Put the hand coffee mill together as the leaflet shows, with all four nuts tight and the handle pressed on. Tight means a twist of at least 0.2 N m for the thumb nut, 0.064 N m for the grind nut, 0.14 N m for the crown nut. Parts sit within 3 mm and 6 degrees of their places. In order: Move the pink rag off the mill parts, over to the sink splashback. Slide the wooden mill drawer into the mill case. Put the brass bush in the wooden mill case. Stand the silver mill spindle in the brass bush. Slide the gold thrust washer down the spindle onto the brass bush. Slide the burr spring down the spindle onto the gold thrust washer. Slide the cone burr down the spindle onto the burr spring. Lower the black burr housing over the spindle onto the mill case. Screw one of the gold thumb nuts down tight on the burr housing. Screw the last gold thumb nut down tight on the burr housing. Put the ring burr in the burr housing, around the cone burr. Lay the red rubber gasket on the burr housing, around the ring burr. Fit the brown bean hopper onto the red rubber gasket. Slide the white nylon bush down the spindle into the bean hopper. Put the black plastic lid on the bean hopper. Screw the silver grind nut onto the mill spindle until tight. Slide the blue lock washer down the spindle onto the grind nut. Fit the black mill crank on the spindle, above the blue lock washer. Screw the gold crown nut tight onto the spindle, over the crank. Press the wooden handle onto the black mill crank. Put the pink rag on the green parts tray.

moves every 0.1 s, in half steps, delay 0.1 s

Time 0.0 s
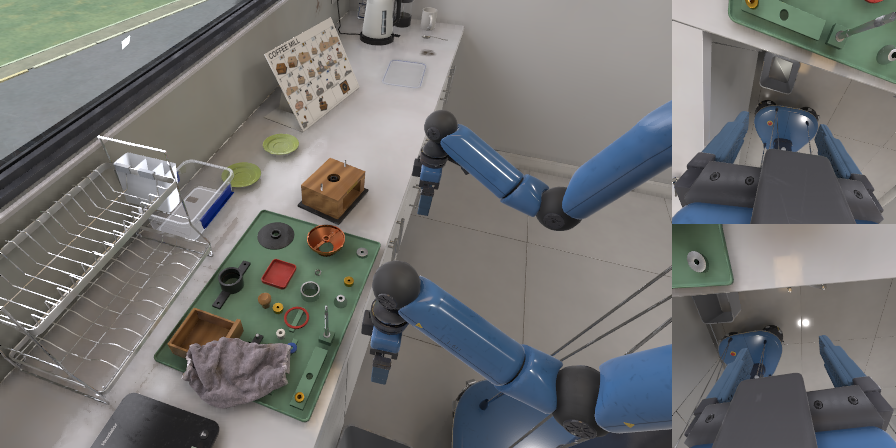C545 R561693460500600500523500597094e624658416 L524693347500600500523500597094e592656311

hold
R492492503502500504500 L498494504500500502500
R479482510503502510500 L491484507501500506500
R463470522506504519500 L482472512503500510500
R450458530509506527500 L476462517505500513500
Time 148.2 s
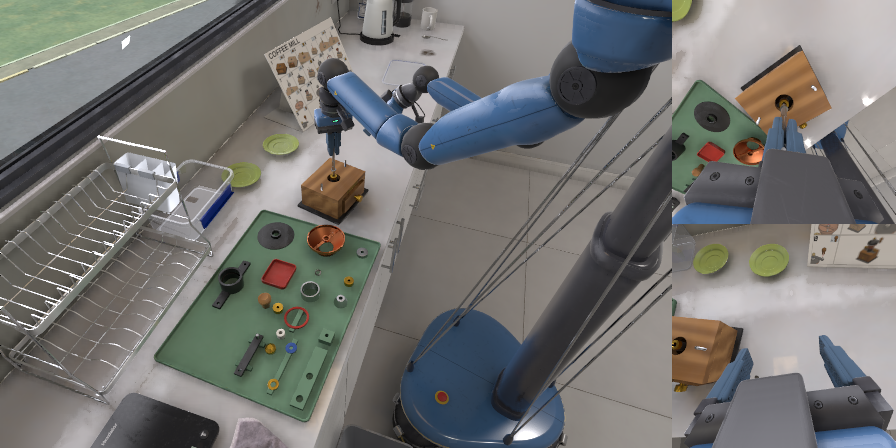C545 R529687545437575518528500596094e627652485 L499679495501600500597499523007e547629432

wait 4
L502498498
hold
hold
hold
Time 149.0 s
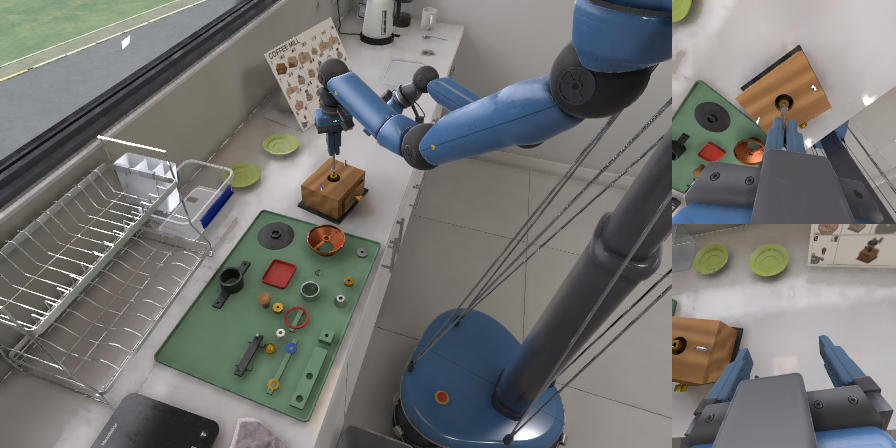C545 R529687545437575518528500596094e627652485 L499679495501600500597499524007e547629431

L500500500
L500502500
L500504500
L500506500
L500508500
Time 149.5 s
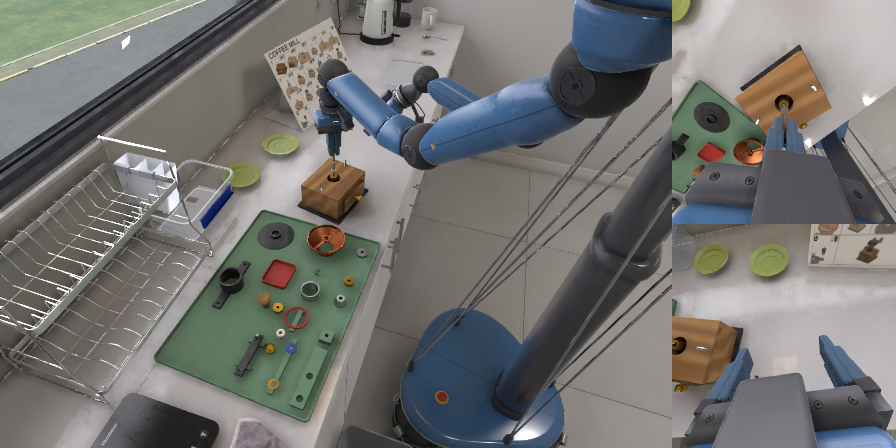C545 R529687545437575518528500596094e627652485 L499679495501600500597499524007e547629432

L500508500
L500508500
L500508498
L500508498
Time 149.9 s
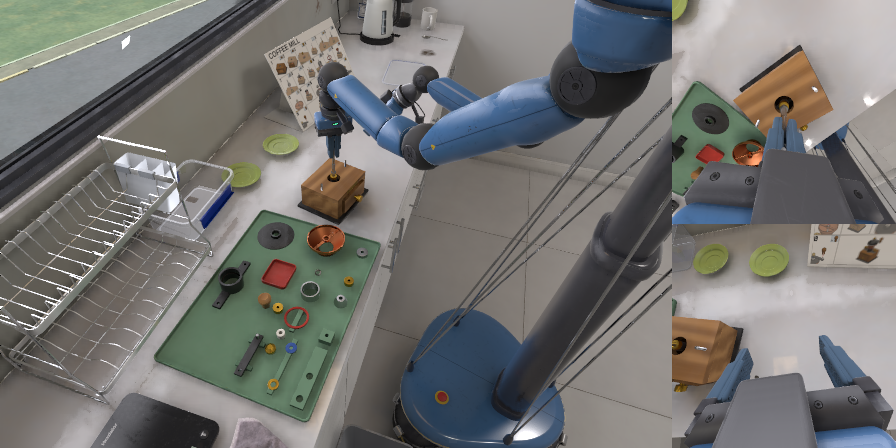C545 R529687545437575518528500596094e627652485 L499681495501600500597499524007e547629431

L500508500
L500508500
L500506500
L500506500
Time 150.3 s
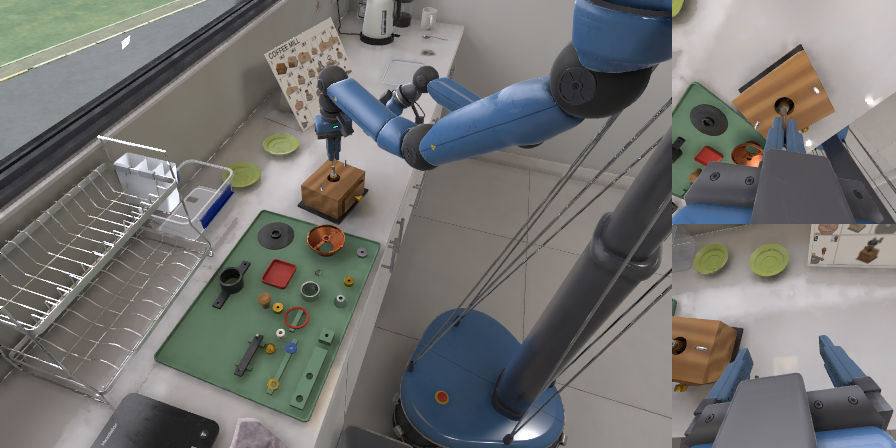C545 R529687545437575518528500596094e627652485 L499683495501600500597499524007e547629431

hold
L500504500
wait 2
L500504500500500500533
hold
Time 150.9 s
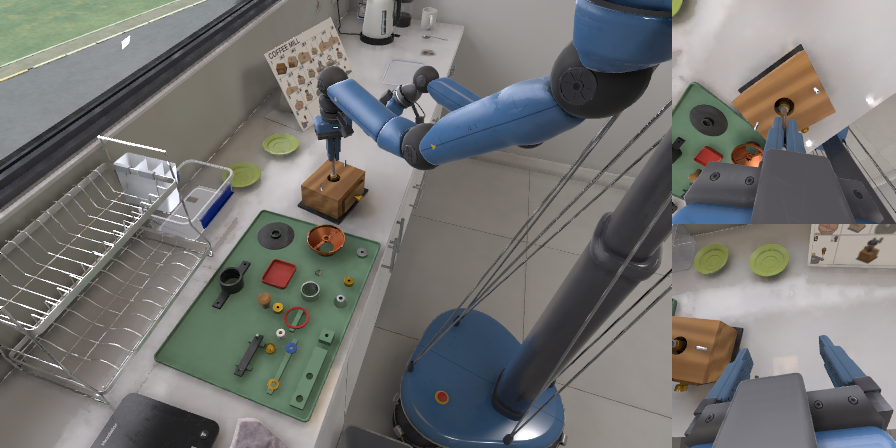C545 R529687545437575518528500596094e627652485 L499684495501600500597499524007e547629431

hold
hold
hold
hold
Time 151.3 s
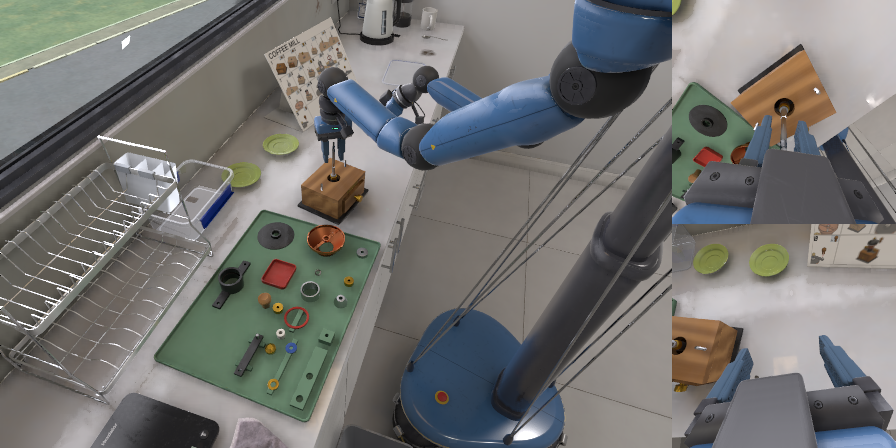C545 R529687545437575518528500596094e627652485 L499684495501600500597499524040e547629431

hold
hold
hold
hold
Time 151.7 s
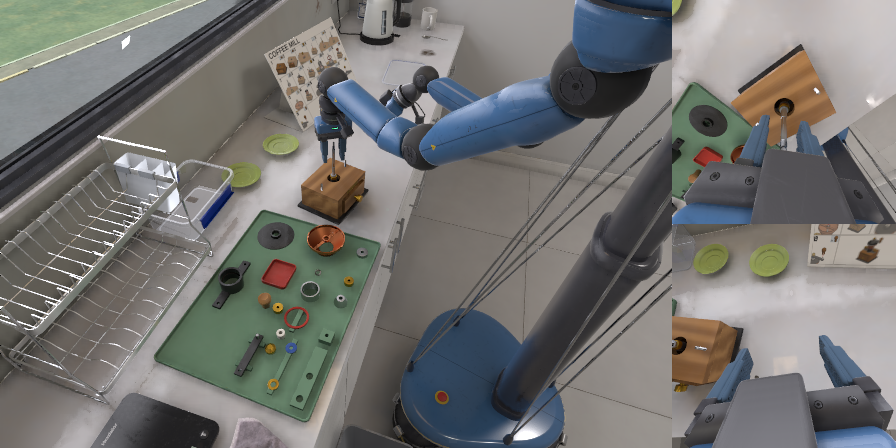C545 R529687545437575518528500596094e627652485 L499684495501600500597499524040e547629431

hold
hold
L503498494
L504496482
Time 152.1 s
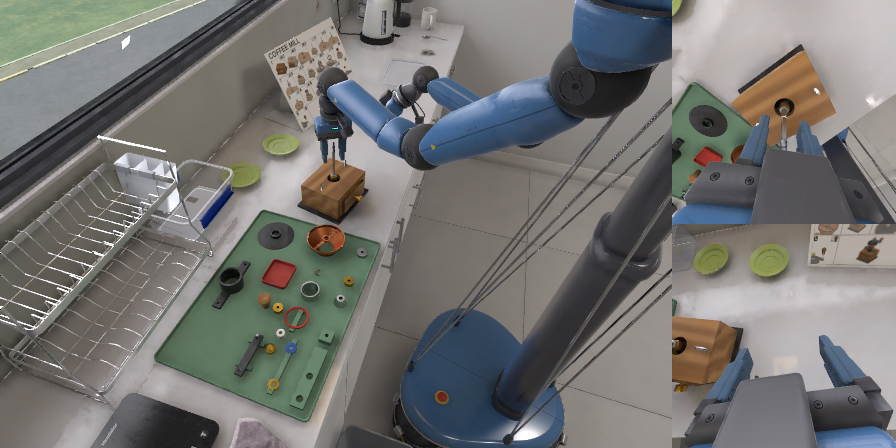C545 R529687546437575518528500596094e627652485 L499684495500600500597499524040e548629431

L508494469
L509494457
L503496442498502500500
L493500429496506500500
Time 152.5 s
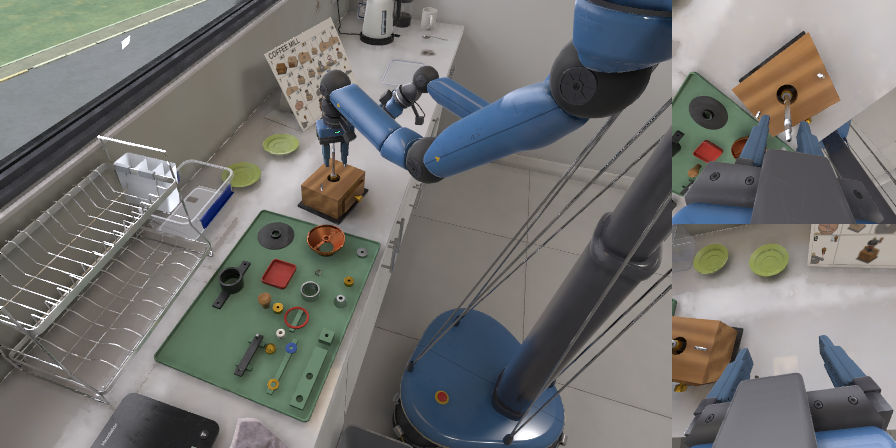C545 R529687545437575518528500596094e627652485 L500683485500600500597500523040e550636424

L484502419494508499500
L476506413492508499500
R498500498500498500500 L470508412492510499500
R498500496500496500500 L466508413492510499500
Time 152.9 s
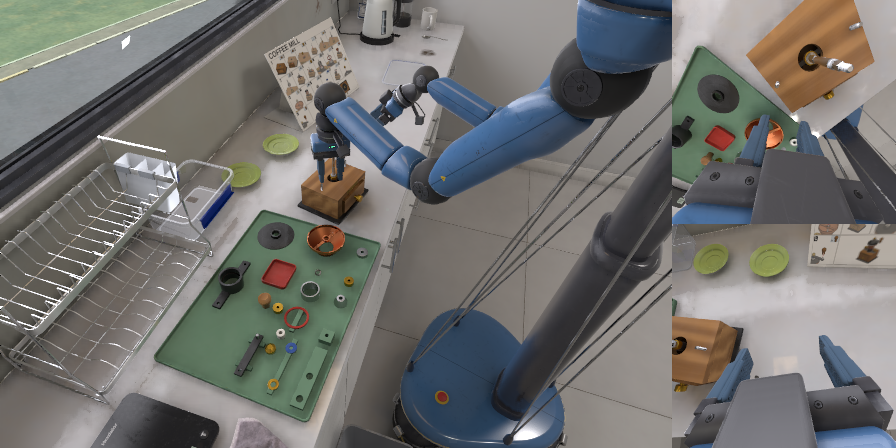C545 R529687545437575518527500596094e627652485 L496684469501600496598500518040e551640417

R498498496500496500500 L468510416492510499500
R498498496500496500500 L470510414492510499500
R499500494 L474512414492510501500
R499500494500496500500 L476512413490510501500
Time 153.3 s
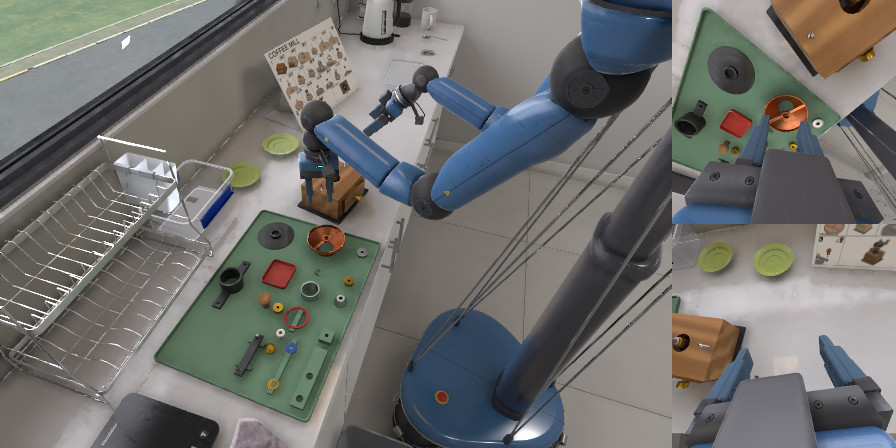C545 R528687544436575516524500597094e627652485 L489687448501599490600500509040e551644407

R499498494 L477512411490510501500
R498498496500496500500 L475510410490510501500
R498500496500496500500 L477510411492510501500
R500500498 L477512411492510501500
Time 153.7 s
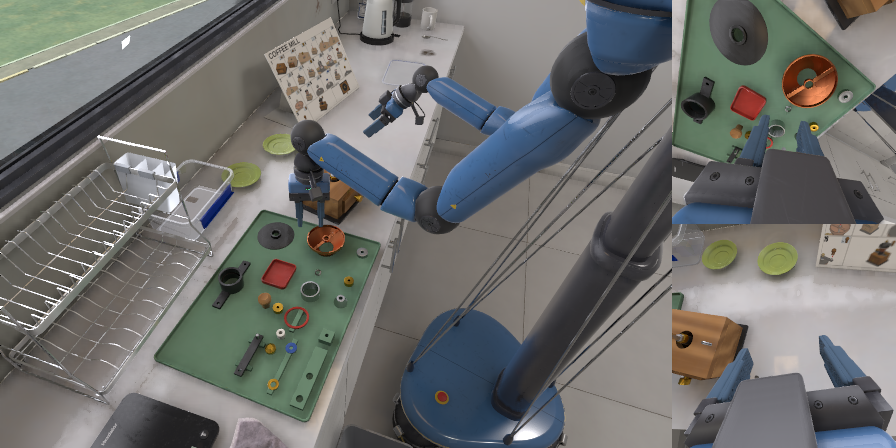C545 R528687543436575514522500598094e627652485 L484689431499599484600501502040e552646401

R500500498500498500500 L479514409490512501500
L481512409490512501500
L483512409490512501500
L483512411490512503500
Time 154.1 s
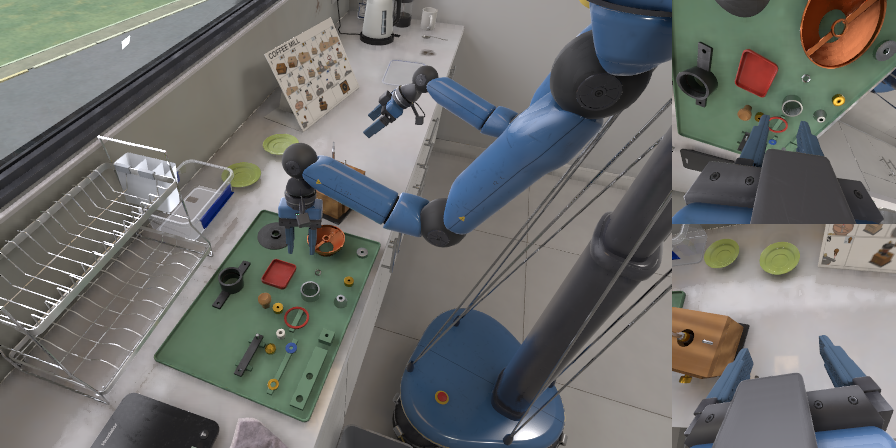C545 R528687543436575513520500598094e627652485 L479692408497597477600501492040e554648393

L483514411490510503500
L483514409490510503500
L483514409490512503500
L483516409490512503500
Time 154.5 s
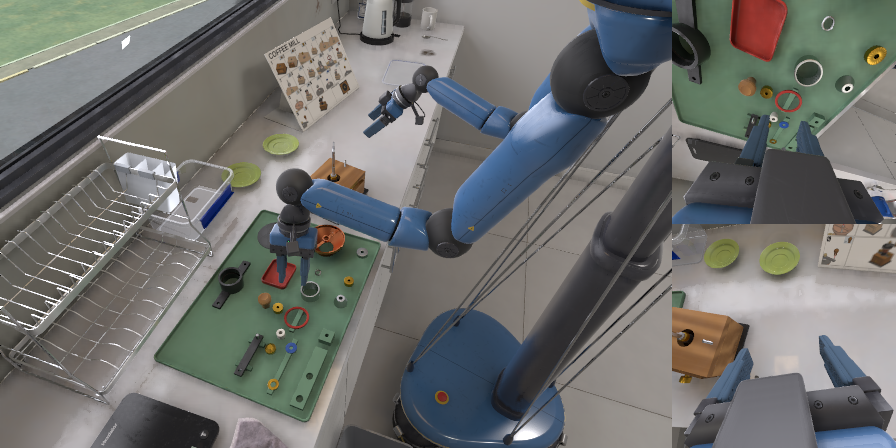C545 R528687543436575513520500598094e627652485 L476695391494596471599501485040e556649389

L483514409490512503500
L482512413490512503500
L482514413490512501500
L481516411490512501500
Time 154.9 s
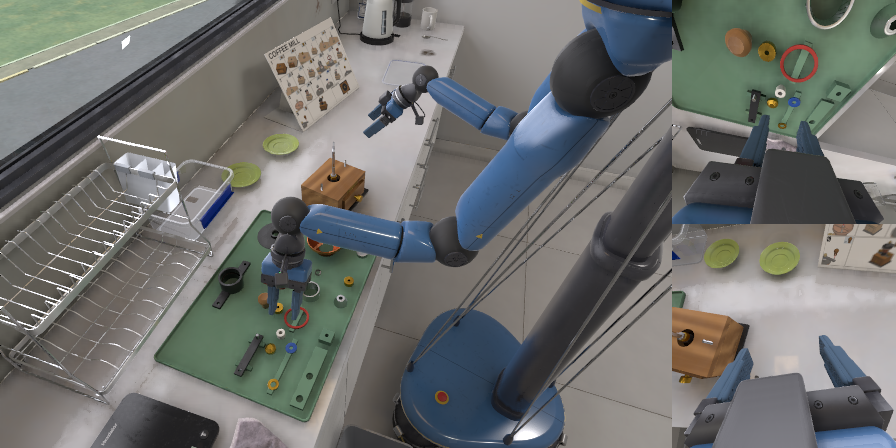C545 R528687543436575513520500598094e627652485 L472698371490593465597501475040e557650384

L481516411490510503500
L483516411490510503500
L485520422492510503500
L489524442494508501500
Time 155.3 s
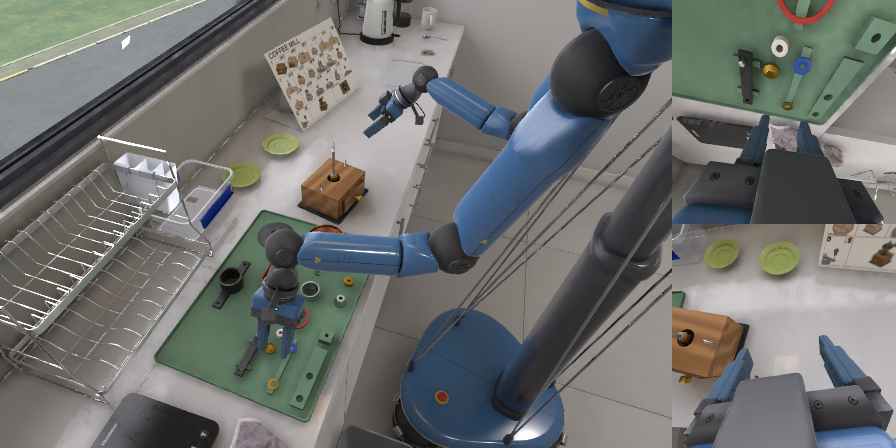C545 R528687543436575513520500598094e627652485 L468702351486590459595500468040e556650380

L492530463496504502500
L493534477
L494534485
L497526490
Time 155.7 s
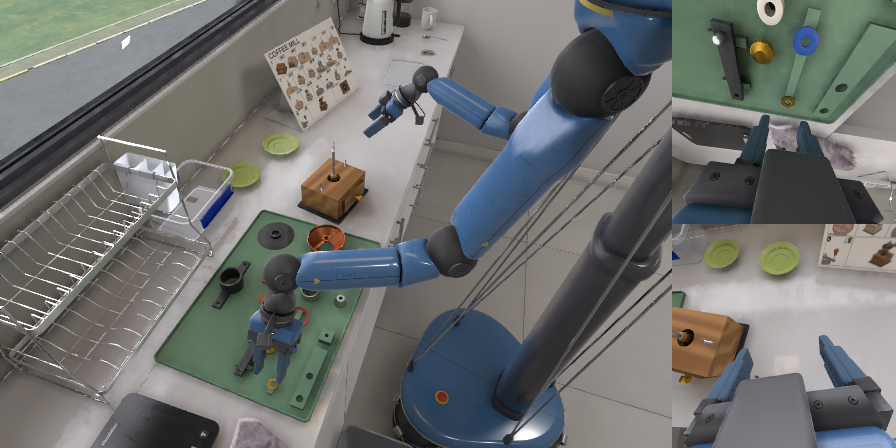C545 R528687543436575513520500598094e627652485 L466710343484589458594500465040e554649377

L501516494
L500506496
hold
hold
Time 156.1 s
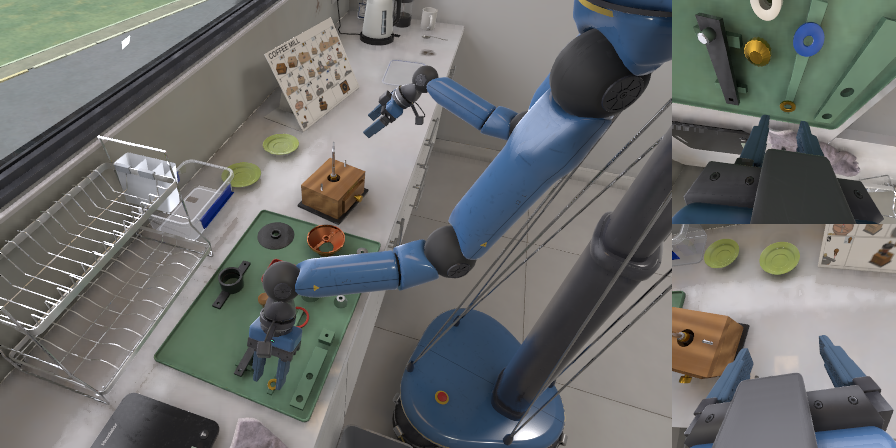C545 R528687543436575513520500598094e627652485 L466712342484589458594500465040e554649377

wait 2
L500500502
hold
L500500500
hold
L500500500
hold
L500500500500500500503
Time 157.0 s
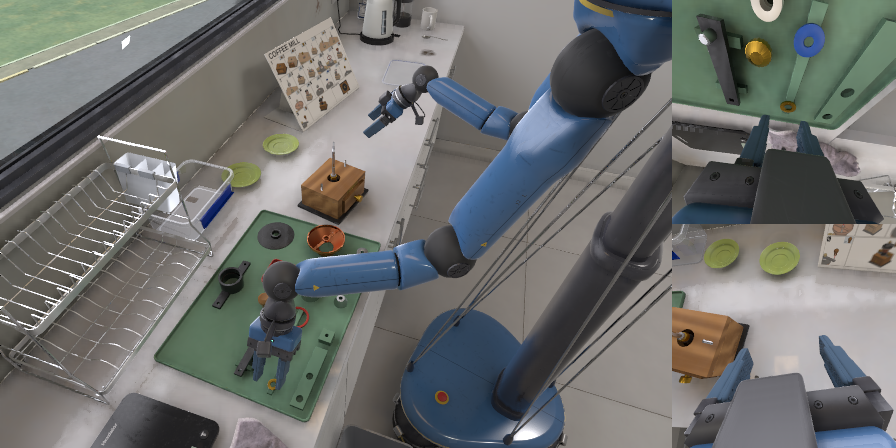C545 R528687543436575513520500598094e627652485 L466712343484589458594500465040e554649377

L500504500
L502510498500500500497
L504516498
L504522498500500500494
L504522500
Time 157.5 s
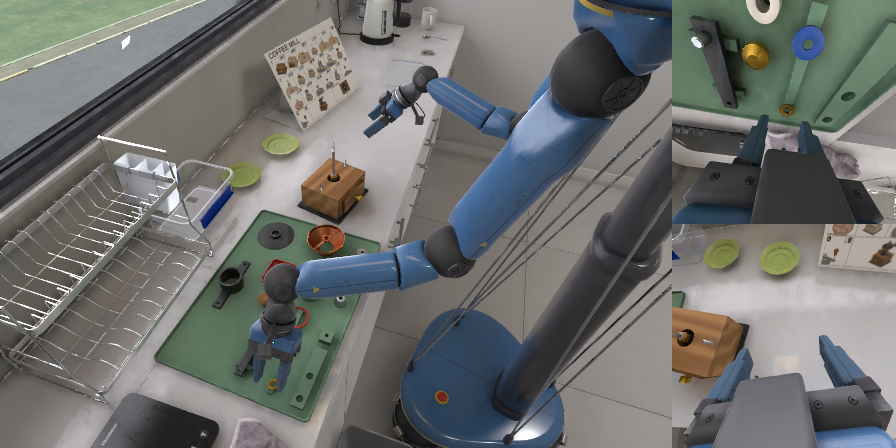C545 R528687543436575513520500598094e627652485 L466715342484589458594500465043e554649377

L504520500
L502516500
L500512500
L498506500
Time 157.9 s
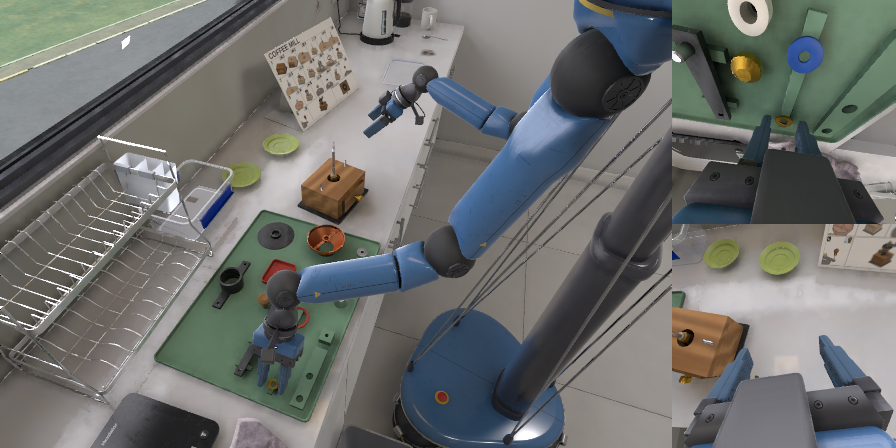C545 R528687543436575513520500598094e627652485 L467720342484589458594500465036e554649377

L500504500500500500503
hold
hold
L500500500500500500464
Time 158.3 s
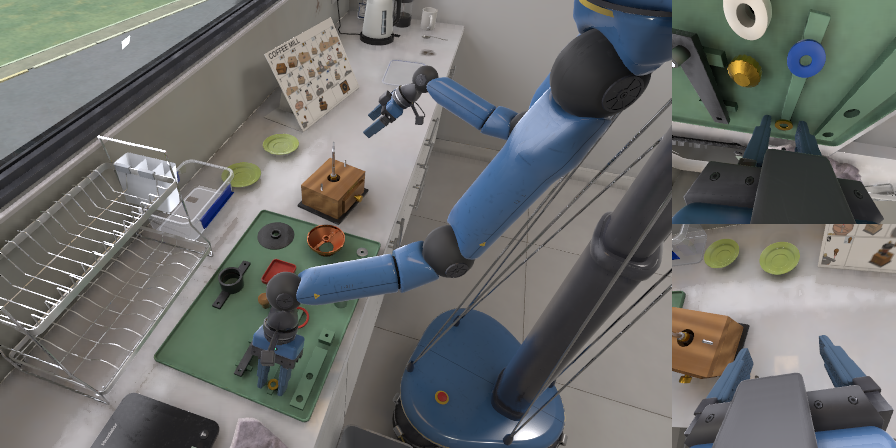C545 R528687543436575513520500598094e627652485 L467720342484589457594500465039e553649377

hold
hold
hold
hold
hold
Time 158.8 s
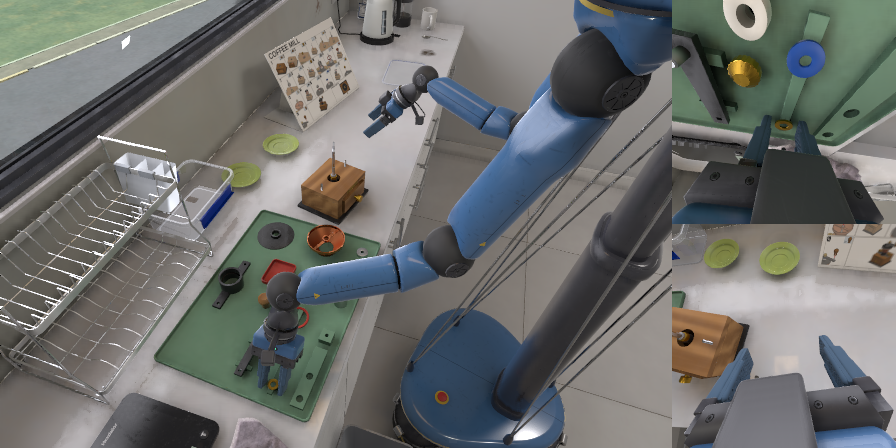C545 R528687543436575513520500598094e627652485 L467720342484589457594500465028e553649377

hold
hold
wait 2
L500494500
L500488500
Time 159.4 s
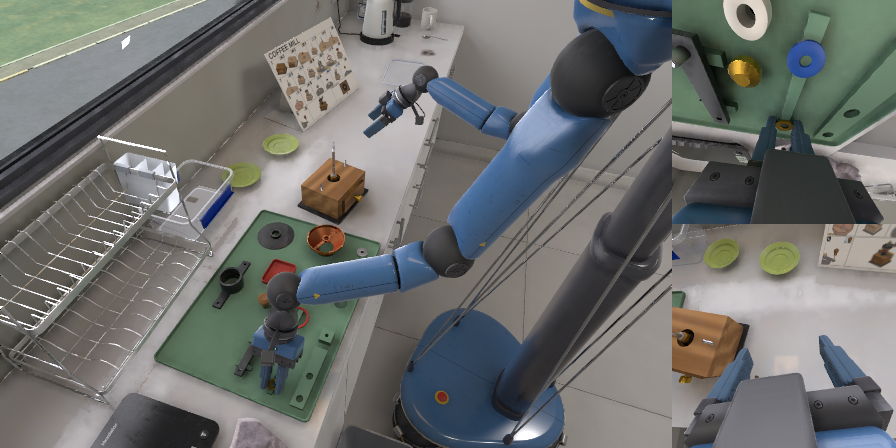C545 R528687543436575513520500598094e627652485 L467720342484589457594500465023e553649377

L500482500
L500476504
L500470518500502500500
L500466536500504500500
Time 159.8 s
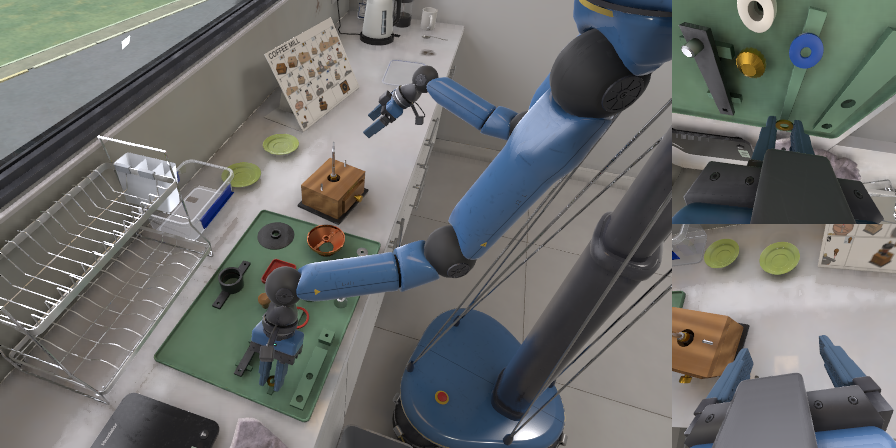C545 R528687543436575513520500598094e627652485 L467715344484589458593500464023e555649377

L501466561500508500500
L500464581500510500500
L500464587500510500500
L500468587502512500500
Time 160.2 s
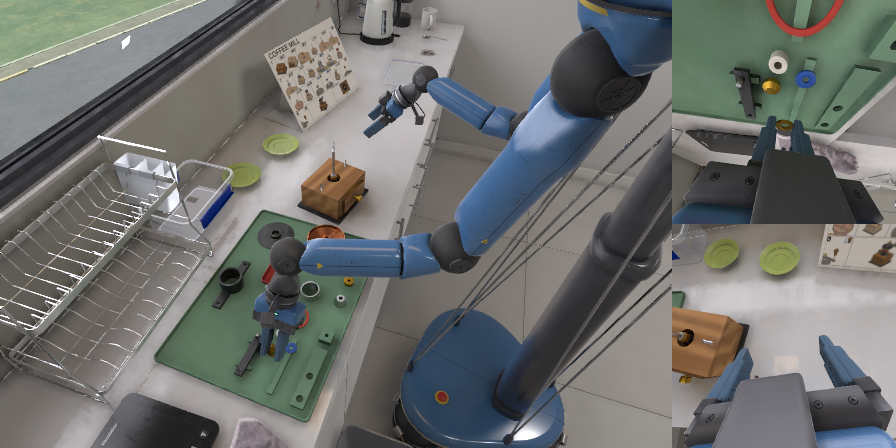C545 R528687543436575513520500598094e627652485 L467708358481589458591500459023e557650380

L502468587502512500500
L504468587500510498500
L504466587500512498500
L502466587500512500500
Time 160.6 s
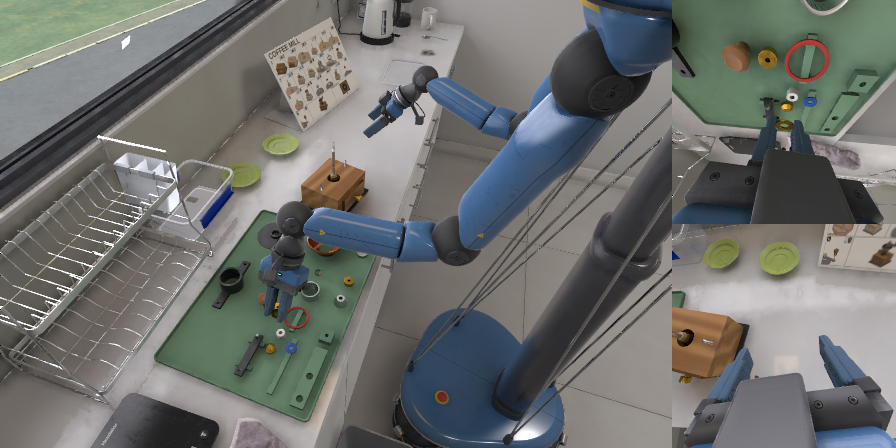C545 R528687543436575513520500598094e627652485 L467700379478589461587500450023e559651386

L504466587502512500500
L506466587502514500500
L508468586500516500500
L508470586500516500500
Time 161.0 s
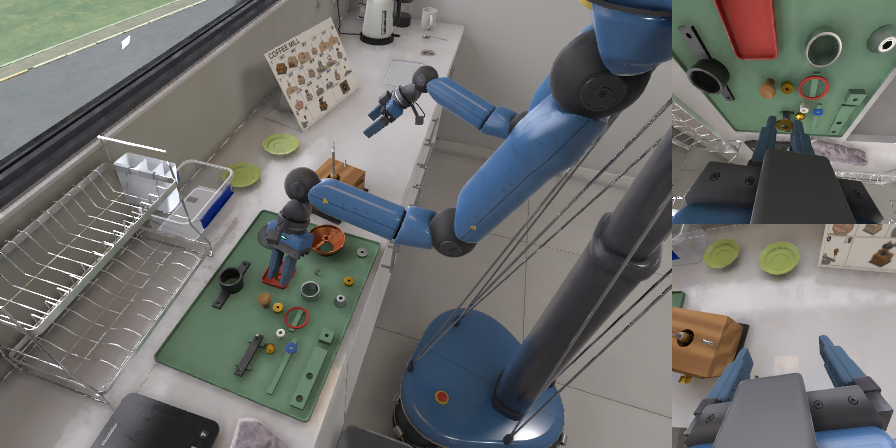C545 R528687543436575513520500598094e627652485 L468693398473589463581500441023e558650391

L512470584500518500500
L518470585500518498500
L520470585500518498500
L522468585502520500500
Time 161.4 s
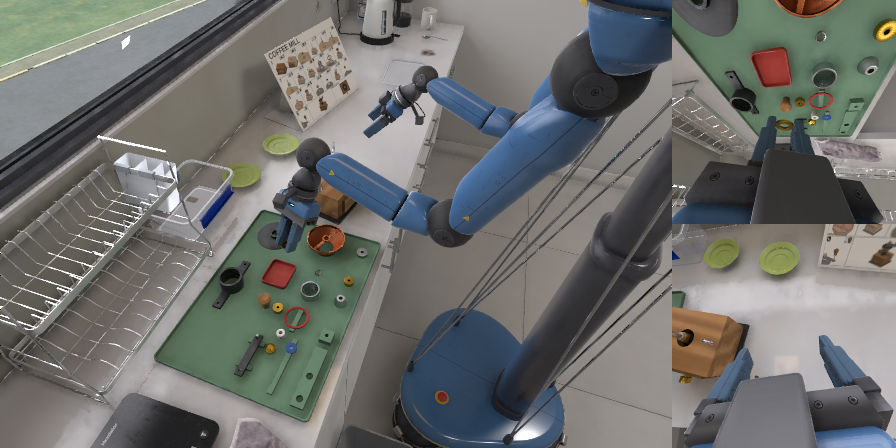C545 R528687543436575513520500598094e627652485 L471687415470589467573500432023e558649396

L522468585502520500500
L522470583500520500500
L522472583500522500500
L522472583500522500500
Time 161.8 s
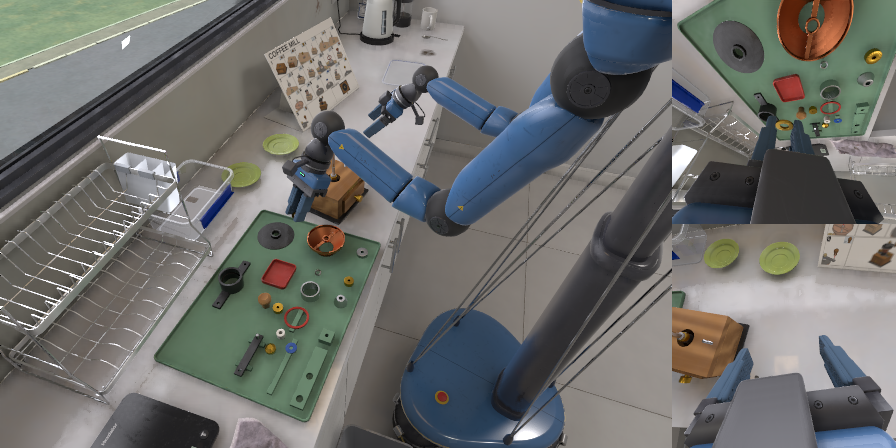C545 R528687543436575513520500598094e627652485 L476680434464589472562500422023e558648402

L522470583500520500500
L524472584500520500500
L524472584500522500500
L524472585500522498500
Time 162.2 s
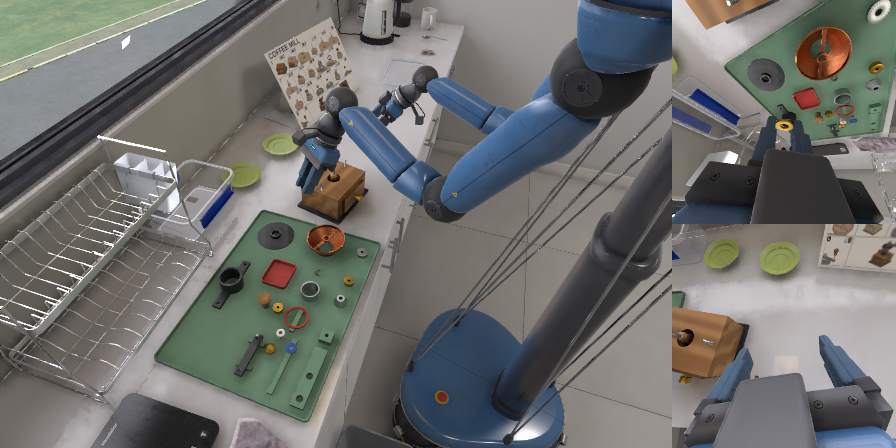C545 R528687543436575513520500598094e627652485 L482673454460589478547500412023e558645411

L524470585502520498500
L524470585502520500500
L526472584500522500500
L529474580500522500500
